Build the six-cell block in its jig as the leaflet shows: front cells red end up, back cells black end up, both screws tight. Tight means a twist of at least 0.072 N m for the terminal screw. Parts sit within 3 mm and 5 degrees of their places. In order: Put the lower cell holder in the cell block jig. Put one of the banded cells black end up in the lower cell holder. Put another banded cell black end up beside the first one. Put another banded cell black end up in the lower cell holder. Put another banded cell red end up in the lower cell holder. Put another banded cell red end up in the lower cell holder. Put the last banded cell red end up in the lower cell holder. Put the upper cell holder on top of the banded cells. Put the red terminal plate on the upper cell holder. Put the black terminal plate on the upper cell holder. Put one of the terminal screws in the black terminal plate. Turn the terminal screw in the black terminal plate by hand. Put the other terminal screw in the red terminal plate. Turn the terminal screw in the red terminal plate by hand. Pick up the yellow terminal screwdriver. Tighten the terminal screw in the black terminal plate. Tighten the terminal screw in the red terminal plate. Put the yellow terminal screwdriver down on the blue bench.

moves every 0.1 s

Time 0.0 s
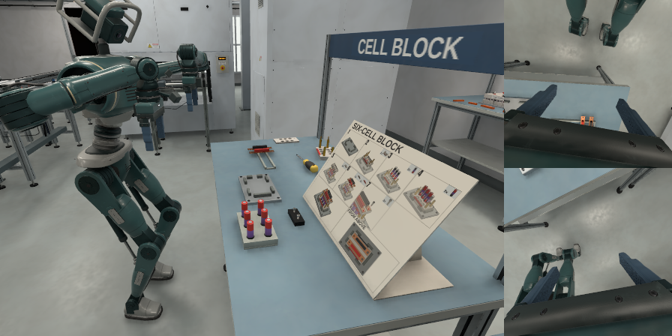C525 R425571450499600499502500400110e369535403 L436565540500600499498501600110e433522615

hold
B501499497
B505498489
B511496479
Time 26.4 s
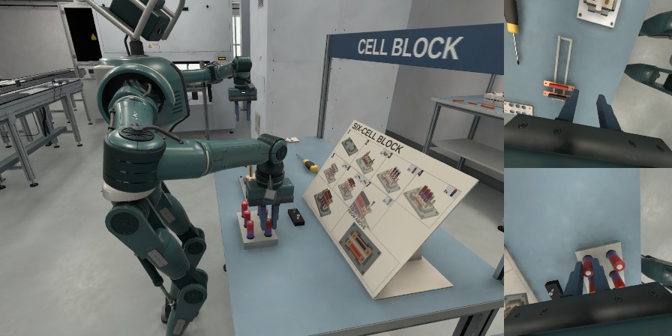C525 R511611395499600501402499482017e455542346 L491575529500600500402500482034e453535594

hold
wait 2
R500495500 L501500496498500500500
R500489500 L502500491495500499500
R500478500501500500500 L504501483490500498500
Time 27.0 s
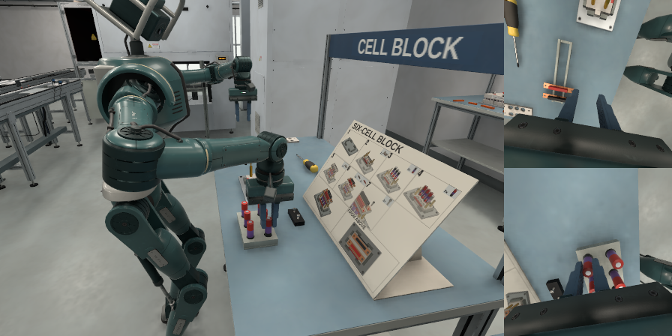C525 R511608395499600501402499482017e455541346 L491575528501600496402500482034e453535594

R500469501503500500500 L506501475485500497500
R500463504507500501500 L507501468481500496500
R500461508512500503500 L508500464479500496500
R499467514519500504500 L509500462477500496500
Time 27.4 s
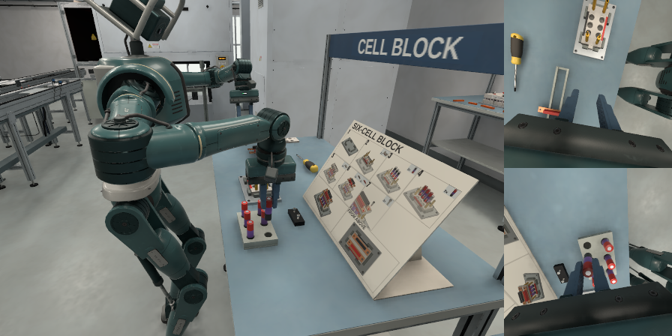C525 R511595396498600509402500482017e452537345 L494576516505596474402501482034e453541594

R499476522524500504500 L510500461477500496500
R500483528526500505500 L509499461477499496500
R500488532526500505500 L509498461476499495500
R500490534527500505500 L509498461476500495500
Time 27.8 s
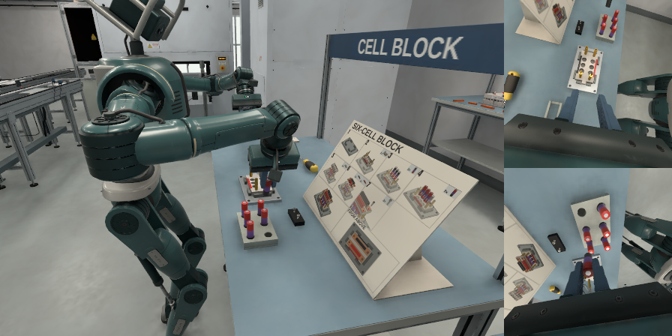C525 R511585408490588547402499481017e450536344 L499575497512579440402500481034e452550592

R499490533527500505500 L508497462477500495500
R499489532527500505500 L509497463477500495500e499525492
R499488532527500504500 L509497463476500496500e500527488
R500488531527500504500 L508497463476500496500
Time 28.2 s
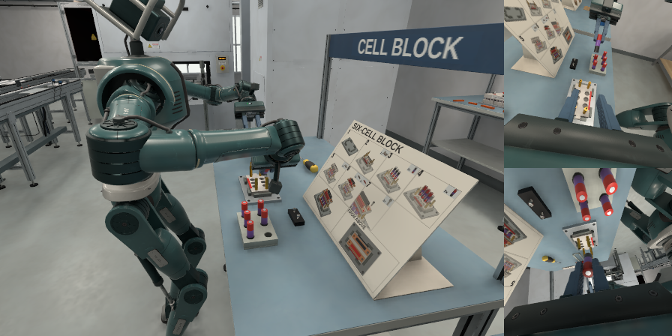C525 R510580422485561578402500481017e452538345 L503574481516553417402501481034e452561588

R500488531527500505500 L508496463477500495500
R500487530526500505500 L508496464477499495500
R500487529526500505500 L507496465477500496500
R500488526524500505500 L506497470480500497500
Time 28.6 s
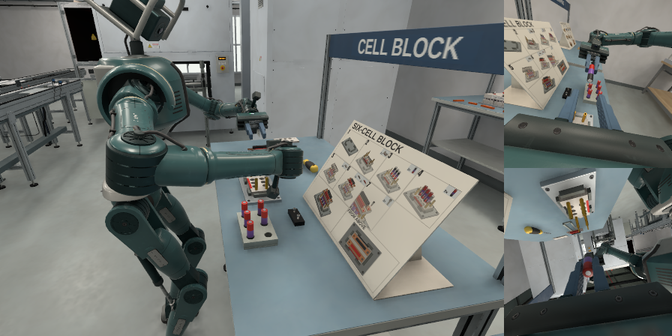C525 R510575436481525595402500480017e456544347 L506572465519520404402501481034e452577578

R500489523521500504500e510514506 L506498476484500497500
R500492516516500503500 L504498483488499497500
R500495509510500502500 L502498490492499498500
R499498504 L501499496
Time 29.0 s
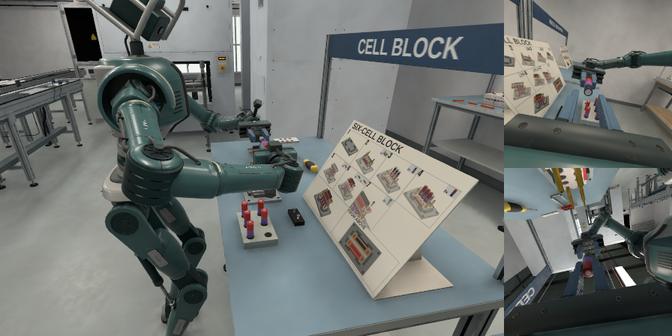C525 R510572443480501598402500480017e460550349 L508571457520501402402501480034e450588568

hold
R500499501500500500500
hold
hold
hold
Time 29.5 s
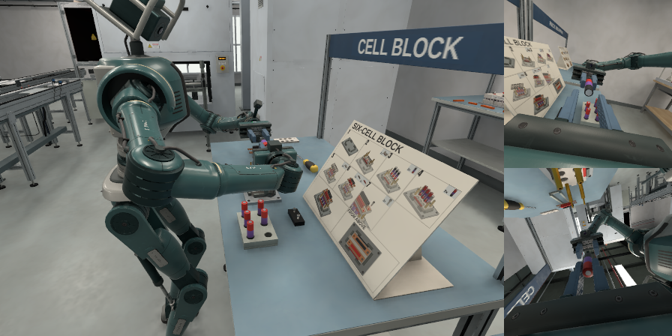C525 R510571443481499598402500481017e460550350 L508571457520500402402501480034e450589567

L500500495
L500500490
L501500484
L503500480
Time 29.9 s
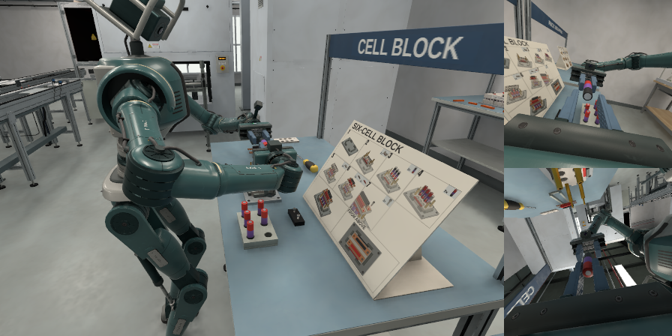C525 R510571443481499598402500481017e460550350 L508571453520500402402501480034e452588565

L503500482
L502500489
L501500495
hold
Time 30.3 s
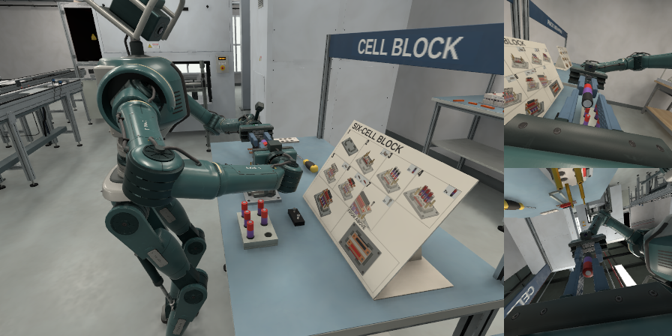C525 R510571443481499598402500481017e460550350 L509571447520500402402501480034e455588561

hold
L500500500500500500466
hold
hold
hold
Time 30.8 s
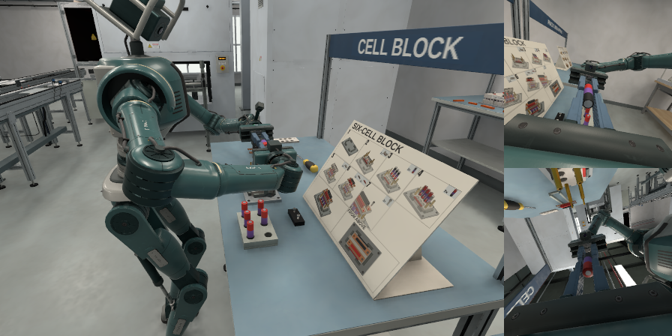C525 R510571443480499598402500480017e460550350 L510571447520500402402501480017e455588561

hold
hold
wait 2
R500500500500501500517
hold
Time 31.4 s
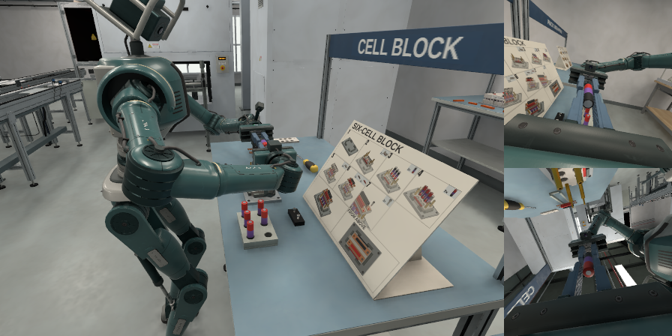C525 R510571443481499598402500481025e460550349 L509571447520500402402501480017e455588561

hold
hold
hold
hold
R501500495 L499499504
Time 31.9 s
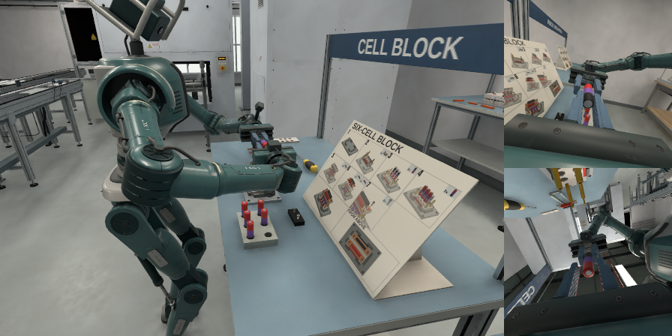C525 R510571443481499598402500481034e460550349 L509571447520500402402501480017e455588561

R502500490 L499500508
R502501483498499499500 L499502513504500501500
R502504477495499499500 L498503516509500502500
R500507474490500498500 L498505515515501503500
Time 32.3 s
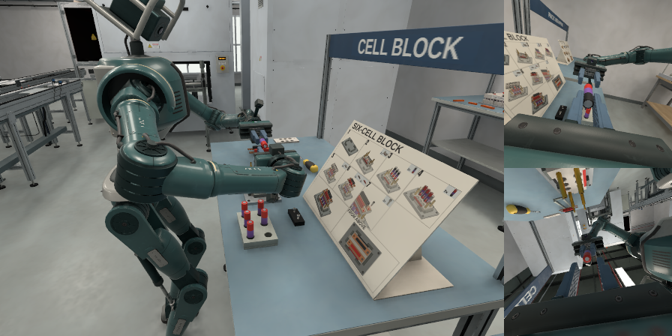C525 R511572435480505598402500480034e458548348 L509572453520510402402500480017e455584567

R497510474485500497500 L499508512521501504500
R495513477480500496500 L501508510526500505500
R493515479476500496500 L501508511528500505500
R492516479475500496500 L502509512528500505500
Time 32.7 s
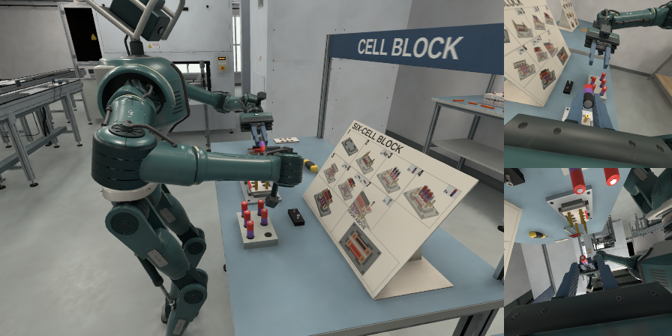C525 R509578425482536591402499481034e452540345 L509575458517547413402501481017e465565573

R492516479475500495500 L502508512528500505500
R493515478475500495500 L501508512528500505500
R493515477474500496500 L500507512528500505500
R492515477474500496500 L501506513528500505500
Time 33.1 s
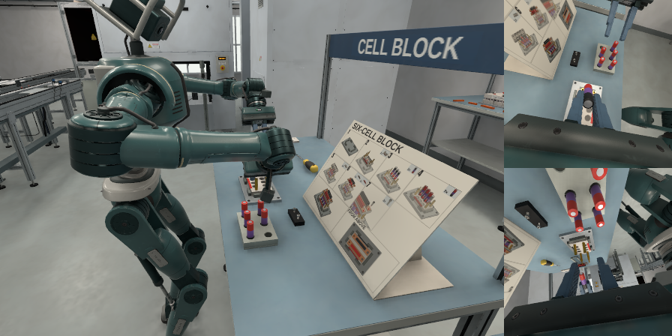C525 R506584416485566574402499481034e446534343 L509579463513576437402501481017e474549567

R493514476475500495500 L501506514528500505500
R493514476475500495500 L500506514528500505500
R492514475475500496500 L500505514527500505500
R493513475475500496500 L500506513525500505500
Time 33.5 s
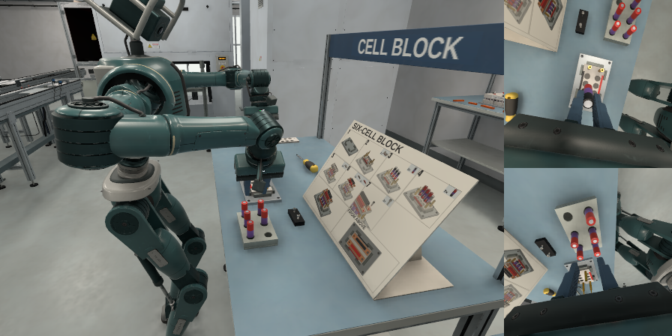C525 R502591404492591540402499482034e443531343 L509582470505597478402501482017e481536555

R494512475475500496500 L500511511523500504500
R494512477476500496500 L500521508517500503500
R494512479479500496500 L500529505510500502500
R496512484484499497500 L500535503
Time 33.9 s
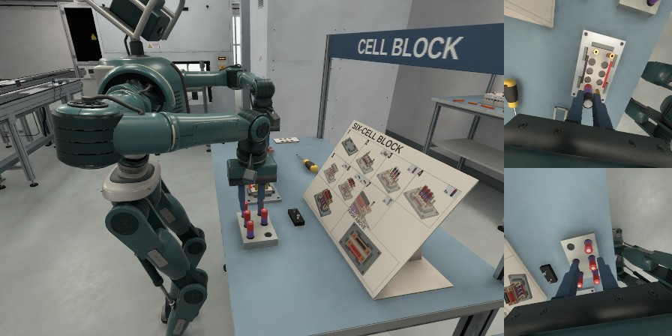C525 R500595396498599511402500482034e443530343 L509590473500600500402500482017e483534544

R497512490490499498500 L501534501
R498509495495500499500 L500526500
R499506498 L500516499
L500507500
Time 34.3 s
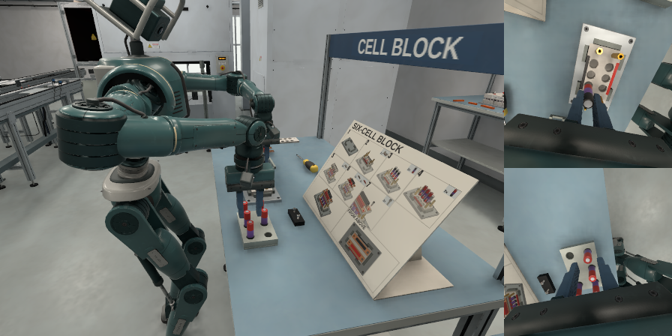C525 R499599393500600501402500482034e444531343 L510602473500600500402500482017e483540544

L500502500
hold
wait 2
R500505501 L499502500
R500512501 L499504500
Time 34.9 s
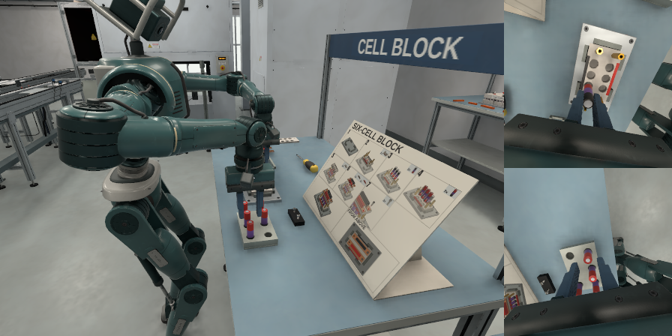C525 R499600393500600501402500482034e444531343 L509603473500600500402500482017e483540544

R500520501 L500506500
R500524501 L500508500
R501520501 L500510499
R501512500 L500510500
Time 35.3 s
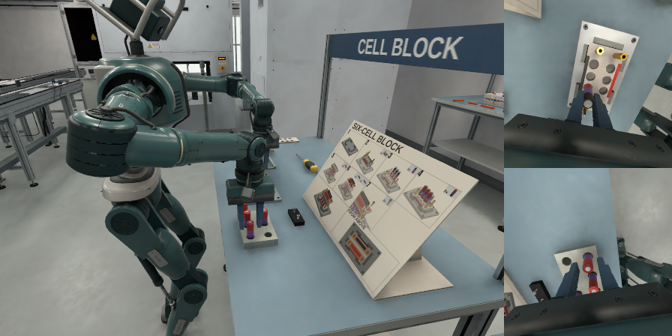C525 R499609393499600501402500482034e446534343 L509606473500600500402500482017e483542544

R500505500 L500508500
L500505500
L500503499
R500500500
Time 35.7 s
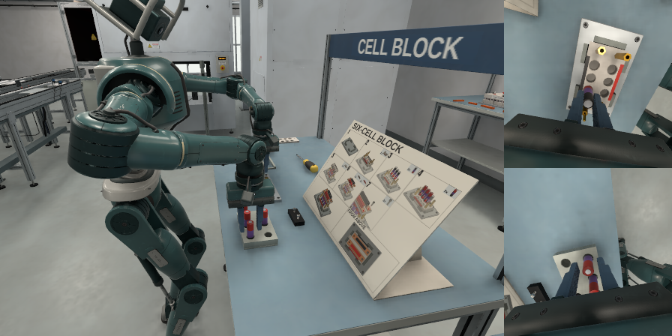C525 R499610393500600501402500482034e446535343 L509608473500600500402500482017e483543543

hold
R500501500500500500466 L500501500500500500500
hold
R500500500
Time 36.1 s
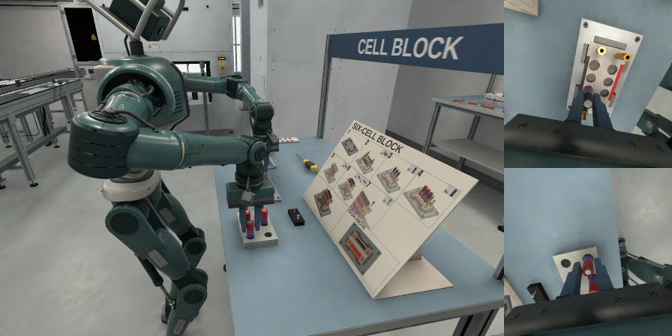C525 R499611393500600501402500482024e446535343 L509608473501600500402501482017e483543543

hold
hold
hold
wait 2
L500501500500500500514
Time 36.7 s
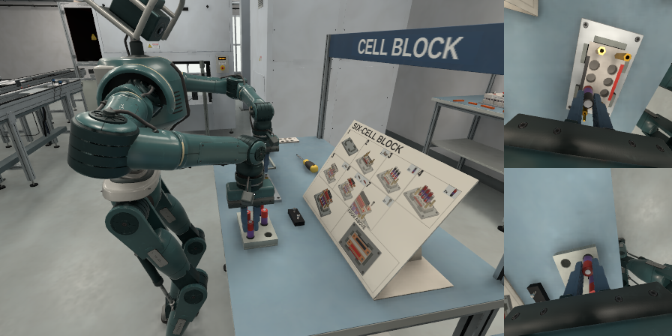C525 R499611393500600501402500482017e446535343 L509608473501600500402501482017e483543543

L500501500500500500510
hold
hold
R500497500 L500497500
R500492500 L500492500
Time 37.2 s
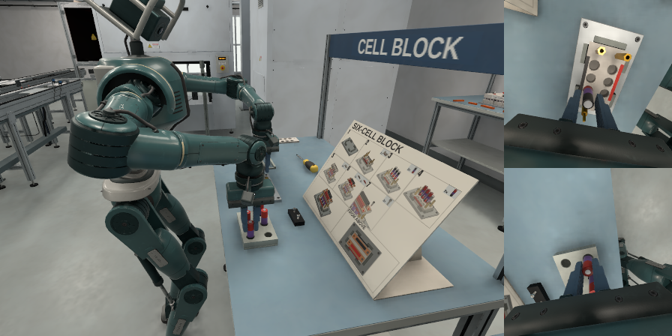C525 R499610393500600501402500482017e446535343 L509608473501600500402501482027e483543543

R500484500 L500484500
R500474500501500500500 L500476500499500500500
R500465502505500501500 L500472498495500499507
R500461506510500502500 L499472496490500498500
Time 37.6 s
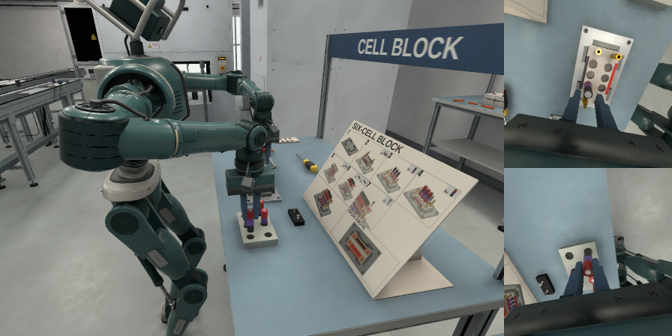C525 R499599394499600504402500482017e443531343 L509599473501600497402501482028e483539545

R501465512515500504500 L499478493484500497500
R503472519521500505500 L500484490479500496500
R505479526525500505500 L500488488475500496500
R507486531526500504500 L500489488474500496500
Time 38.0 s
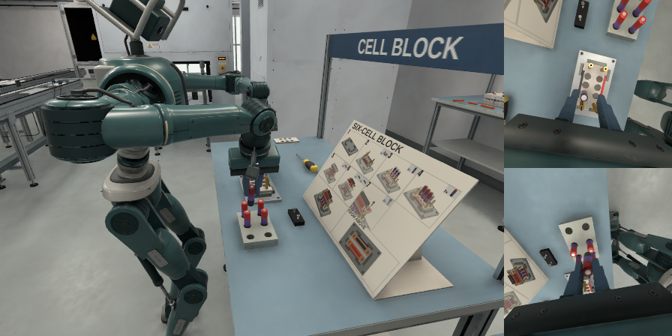C525 R500587400494596528402499482017e441528342 L509591469506596472402501481034e480542557

R507489534527500504500 L499488488474500496500
R507490534527500505500 L499487488473500495500
R507490533527500505500 L499486489473500495500
R507489532526500505500 L499486490473500495500e480527521
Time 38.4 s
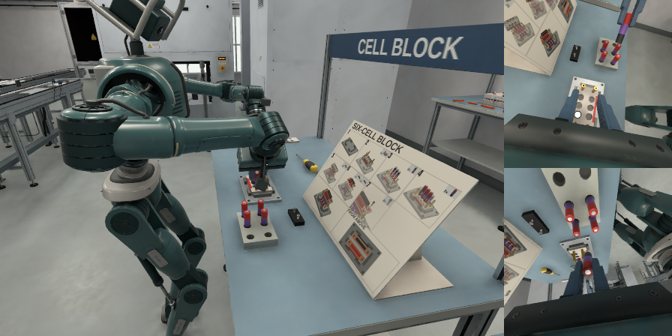C525 R504582416487573568402499481017e445532343 L509585463513573433402501481034e472553569

R507489532526500505500 L499486490473500495500
R507488532527500504500 L499485491473500496500
R508487532527500505500 L498484491473500496500
R508487531526500505500e517518506 L498484492474500495500
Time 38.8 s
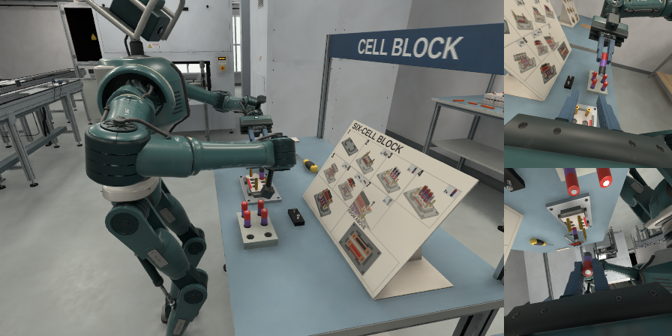C525 R507577430482539590402500481017e451540345 L508578459518540410402500481034e463567575

R508488529525500504500e518518508 L499485493475500495500
R507488526523501504500 L500487494476500496500
R505491520519500504500 L500490495481500497500
R504494513513500502500 L499492497488500497500
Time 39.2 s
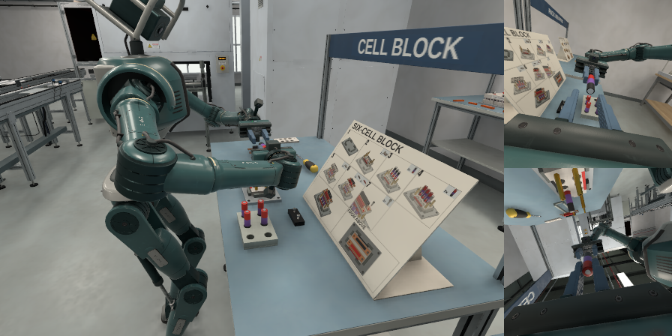C525 R510572441481505598402500481017e459548349 L508572457519506402402500481034e453583571

R502496506507500501500 L499495498493500498500
R500498502
hold
hold
hold
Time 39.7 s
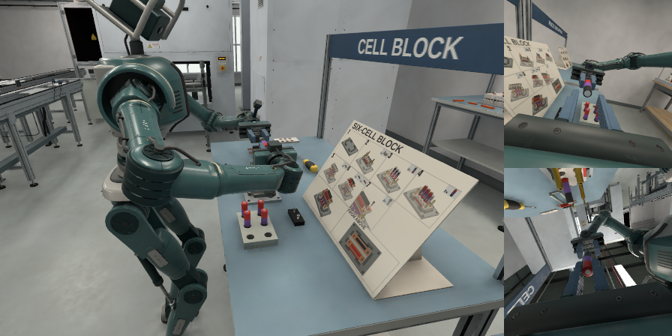C525 R510571443481499598402500481017e460550349 L508570456519500402402500481034e451587568

hold
Re499504499 L501501496e505502499
L502501492e508502496
L503501485
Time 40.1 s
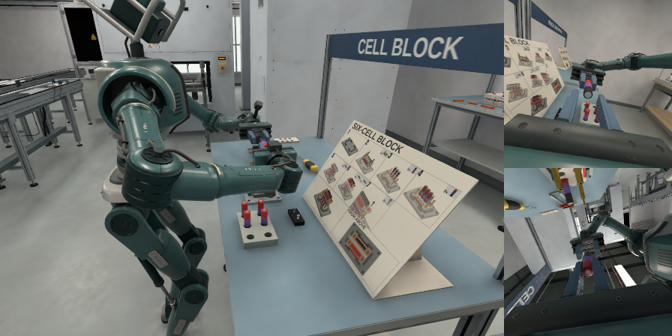C525 R510571443481499598402500481017e459551349 L508571455519500402402500481034e453587568

L504500480
L503501483
L502500489
L501500495
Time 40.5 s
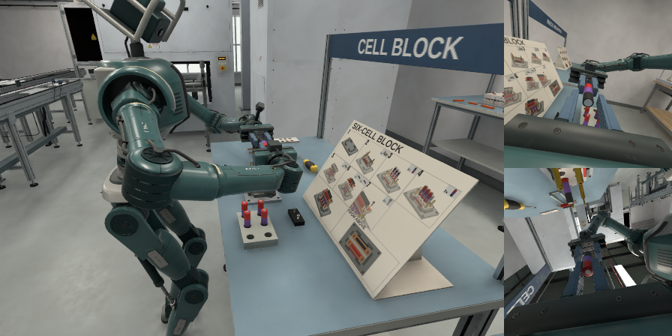C525 R510571443481499598402500481017e459551349 L510571447519500402402500481034e456587563

hold
L500500500
L500500500500500500466
hold
hold
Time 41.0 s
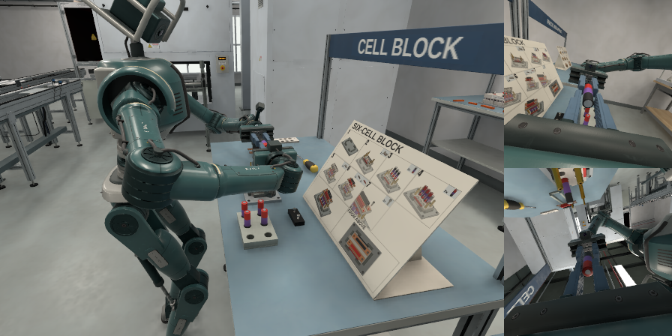C525 R510571443481499598402500481017e459551349 L510571447519500402402500481020e457587562

hold
hold
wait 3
R500500500500500500517
hold
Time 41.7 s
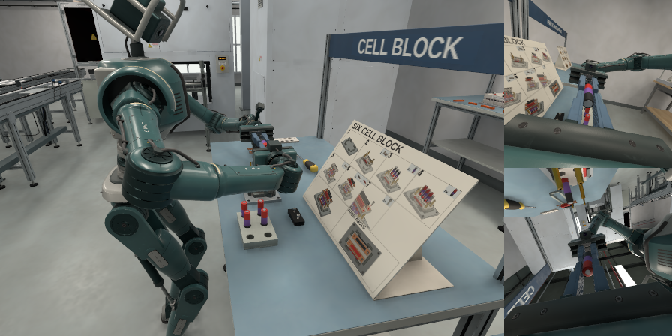C525 R510571443481499598402500481017e459551349 L510571447519500402402500481017e457587562

hold
hold
hold
hold
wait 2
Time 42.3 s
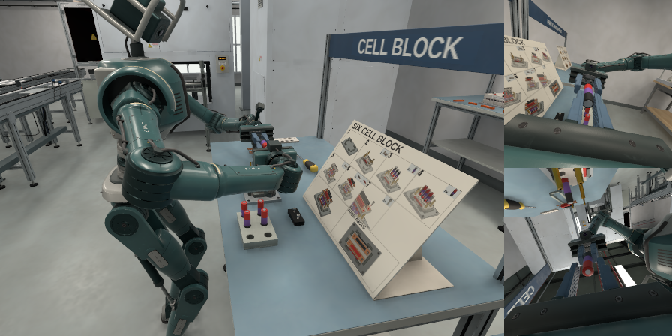C525 R510571443481499598402500481034e459551349 L510571447519500402402500481017e457587562

R501500496 L499500504
R502500491 L499500508501500500500
R502501484498500500500 L498501512504500501500
R503503479495500499500 L498502514508500502500
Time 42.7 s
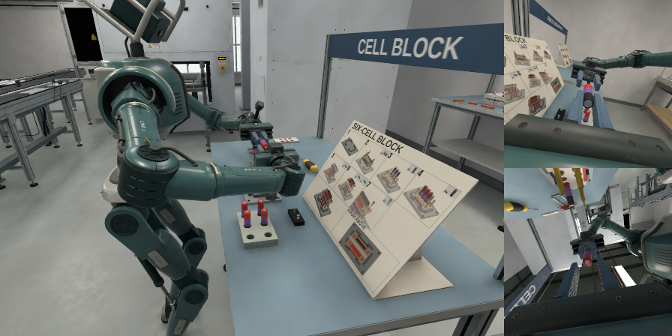C525 R511571438481501598402500481034e458550348 L509571451519504402402500481017e456585566

R502507478490500498500 L499505512515500503500
R500510480484500497500 L500507509521500504500
R499513483479500496500 L501508508526500504500
R498515486476500496500 L502509507528500505500
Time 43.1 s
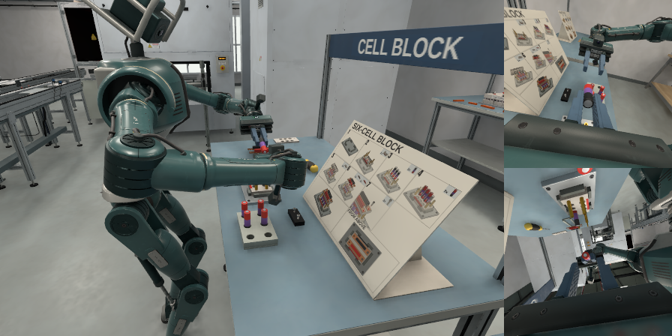C525 R511575430481523595402500481034e455544346 L509574455518532407402501481017e465566573

R498516486475500496500 L503509507528500505500
R498516486475500495500 L503508508528500505500
R498516485475500495500 L501507508528500505500
R498516485475500496500 L501507508528500506500
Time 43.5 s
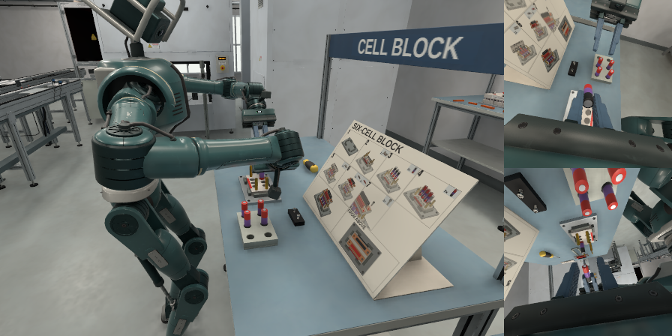C525 R510583423485562577402499481034e452540345 L510579459514573433402501481017e474548568

R499515485475500496500 L501507509528500505500
R499514485475500495500 L501506510528500505500
R498514484474500495500 L501505510528500505500
R498514483474500495500 L501505510527500505500
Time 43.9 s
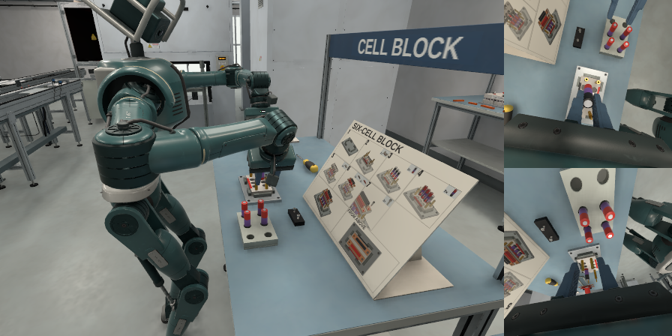C525 R509589417490587548402499481034e453540345 L510581463507595469402501481017e481534554

R498513483475500496500 L501507510526500505500
R499512483475500496500 L501511509523500504500
R499512484476500495500 L500520506516500503500
R499512486479500496500 L500529503510500501500
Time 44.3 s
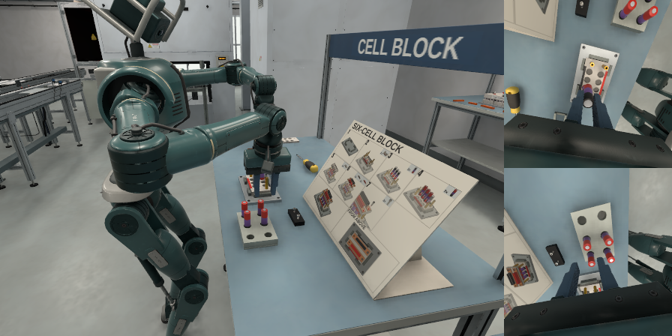C525 R509595409497599514402500482034e457542347 L511589467501600498402500481017e484529539

R499512489484500497500 L500535502
R499512493490500498500 L500534500
R498509497495499500500 L500527500
R499506499 L500516500
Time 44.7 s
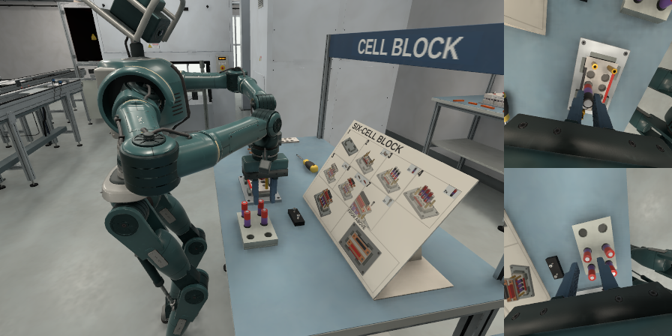C525 R509599407499600501402499481034e460545349 L511602467501600500402501481017e484535537

R500503500500500500500 L500507500
R500501500
hold
hold
hold
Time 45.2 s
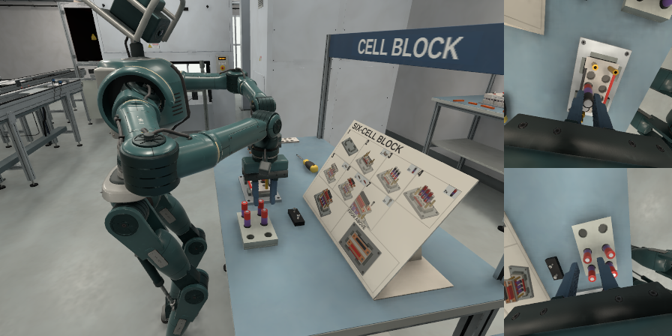C525 R509600407499600501402499482034e460545349 L511603467501600500402501481017e484536537

R501505501 L500501500
R501511501 L500502500
R501519500 L500505500
R500523500 L500507500
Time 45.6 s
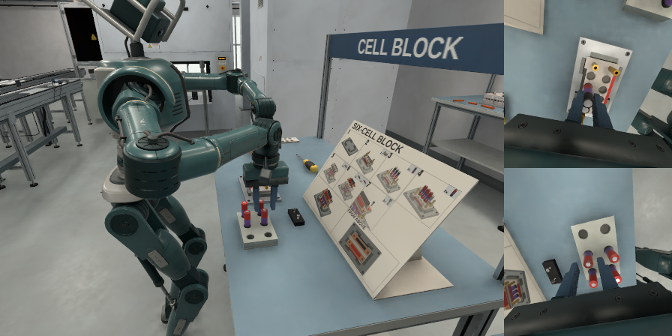C525 R509606407499600501402499482034e461546349 L511604467501600500402501481017e484537537

R500519501 L500508500
R501512501 L500509500
R500506500 L500508500
Re501496500 L500506500
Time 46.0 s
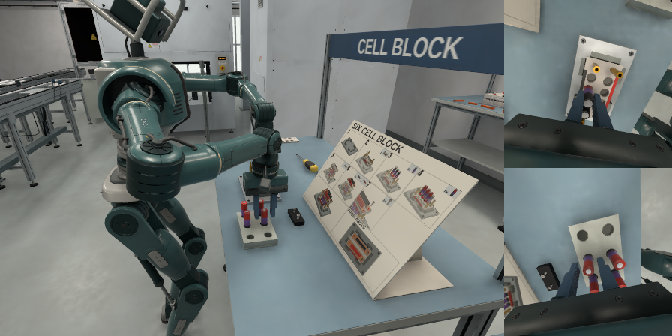C525 R509610407499600501402499482034e461548349 L511607467501600500402501481017e484539537

hold
hold
hold
R500500500500500500466
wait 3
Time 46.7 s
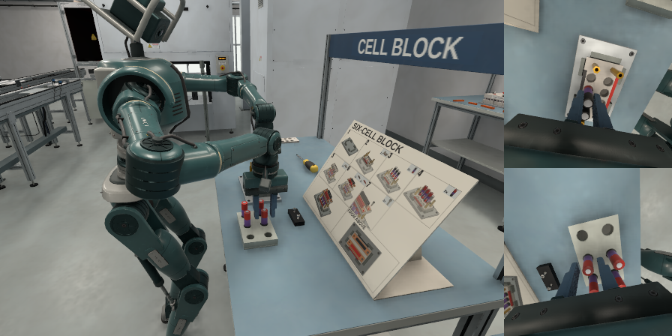C525 R509610407499600501402499482034e461547349 L511608467501600500402501481017e484539537

hold
hold
hold
hold
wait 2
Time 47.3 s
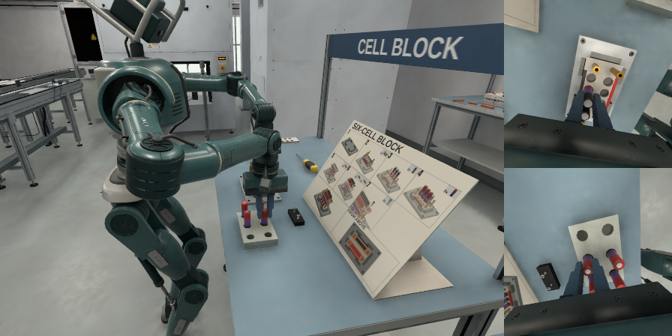C525 R509610407499600501402499482017e461547349 L511608467501600500402501481017e484539537

L500500500500500500514
L500500500500500500510
hold
hold
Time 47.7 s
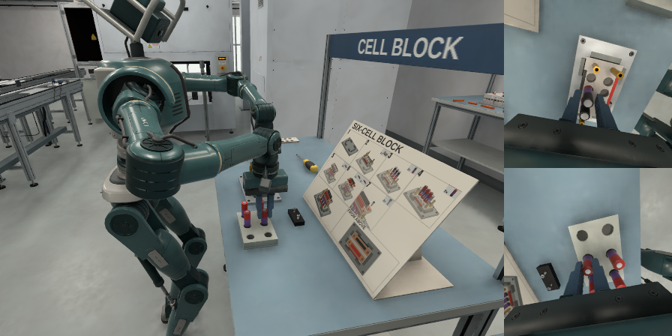C525 R509610407499600501402499482017e461547349 L511608467501600500402501481027e484539537

R500497500 L500498500
R500493500 L500493499
R500484500 L500485499
R500474500501500500500 L499476499499500500500
